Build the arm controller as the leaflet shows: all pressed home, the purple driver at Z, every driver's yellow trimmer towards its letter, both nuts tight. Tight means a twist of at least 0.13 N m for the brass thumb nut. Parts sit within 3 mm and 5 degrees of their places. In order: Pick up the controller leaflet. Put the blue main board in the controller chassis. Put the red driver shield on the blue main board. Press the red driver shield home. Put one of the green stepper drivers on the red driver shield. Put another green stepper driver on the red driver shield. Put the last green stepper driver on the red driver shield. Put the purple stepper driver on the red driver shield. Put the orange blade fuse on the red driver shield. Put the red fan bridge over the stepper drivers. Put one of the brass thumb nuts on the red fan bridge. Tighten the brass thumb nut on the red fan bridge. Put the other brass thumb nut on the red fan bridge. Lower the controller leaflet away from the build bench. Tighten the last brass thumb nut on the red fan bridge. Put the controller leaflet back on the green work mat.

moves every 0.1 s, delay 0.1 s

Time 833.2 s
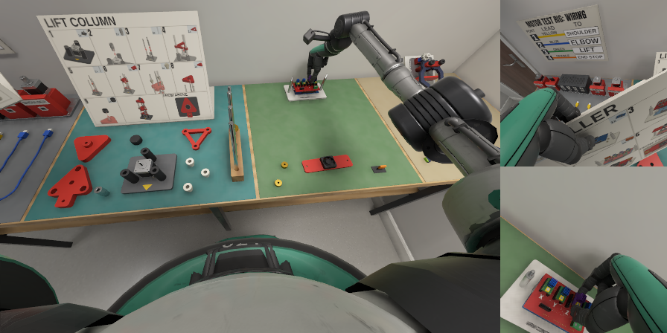C561 R560601408503600494487506599007t516530624i516560625m507545563r490542556l478542551e579552304 L336497293527596510567489427000t515465624i520452625m504452624r487452623l472451609e373516234 E494556

Rt500511497r500501500
hold
hold
R500500500
hold
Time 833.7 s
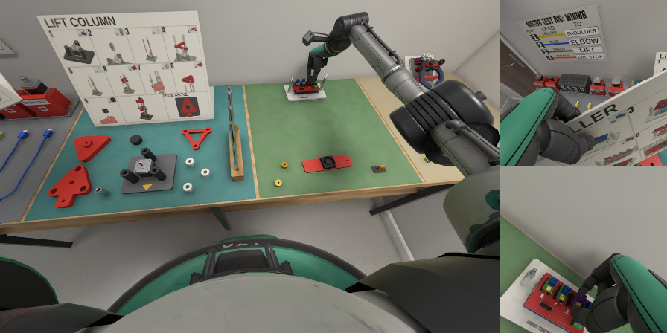C561 R560601407503600495487506599007t515530624i516560625m507545563r490543556l478542551e579552303 L336498293527596510567489427000t515465624i520452625m504452624r487452623l472451609e373516234 E494556

R500501500
R500502500
R500502499
R500502499
hold
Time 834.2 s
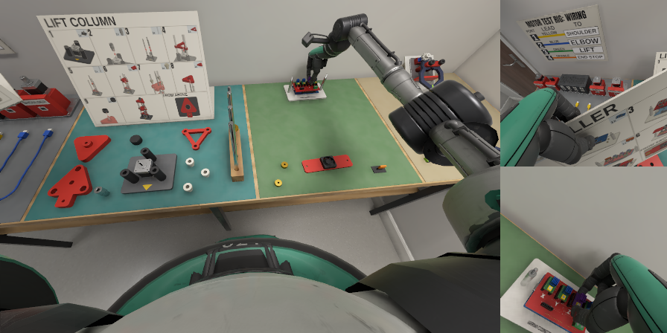C561 R560602407503600495487506599007t515530624i516560625m507545563r490543556l478542551e579552303 L336498293527596510567489427000t515465624i520452625m504452624r487452623l472451609e373516234 E494556

hold
hold
R500501500
R500502500 Lt501479492m501505497r501502499
R501503500
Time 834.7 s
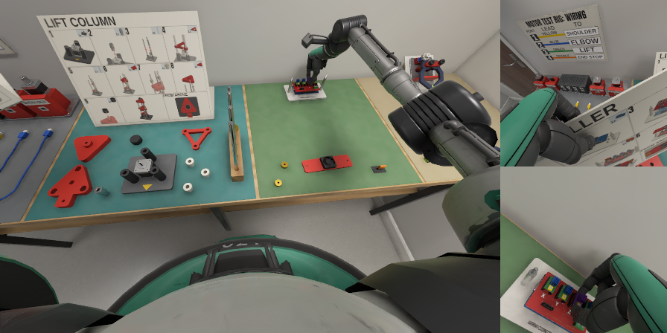C561 R560602407503600494487506599007t515530624i516560625m507545563r490543556l478542551e579553303 L336497293527596510567489427000t515465624i520452625m504452624r487452623l472451609e373516234 E494556

R501503499
R500502499 Lm500506496
R501503500
R501503500
hold
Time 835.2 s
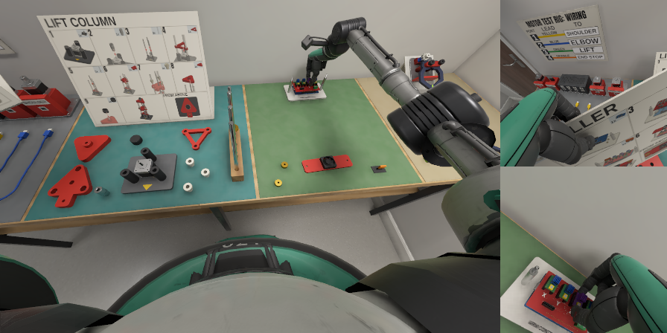C561 R560603408503600495487506599007t515530624i516560625m507545563r490543556l478542551e578553304 L336498293527596510567489427000t515465624i520452625m504452623r488452623l472451609e373516234 E494556

hold
R501500500t501505499i501494499
R500499500t500501500i500500501
R500499500t500499500i500501500
R500497500t500499500i500501499
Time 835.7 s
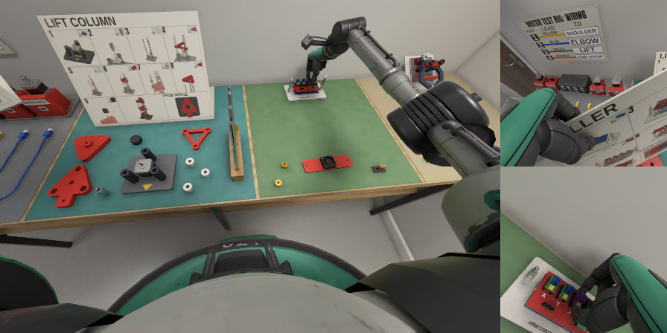C561 R560603408503600494487506599010t515529624i515562626m507545563r490543556l478542551e578553303 L336498293527596510567489427000t515465624i520452625m504452623r488452623l472451609e373516234 E494556

R500489500t500498500i500501499
R500477500
R501462499t500499500i500503500m500500502r500499502l500499501e508485501
R504455494501501500500t500501500m500500504r500500504l501498505e516484498
R511465477t500501500m500498507r500499503l500499504
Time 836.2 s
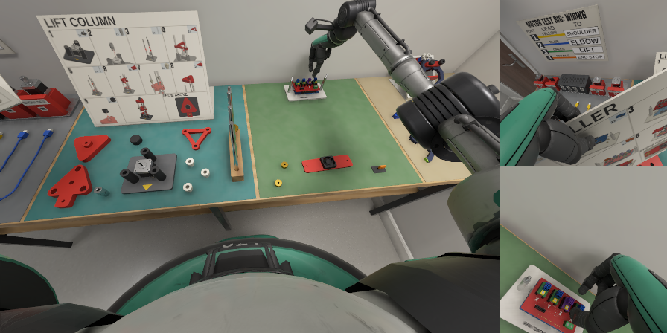C561 R560588407504600496487505599012t515528624i516565625m507545565r490542558l478541552e583548303 L336498293527596510567489427000t515465624i520452625m504452623r488452623l472451609e373516234 E494556

R518480458500500501500i499501500m500499504r500498506l501498504
R524490447500500501500l501499504
R528493443500501501500m500500502r500501503l501499504
R528494441r500500502
R527495441500500501500r500500502
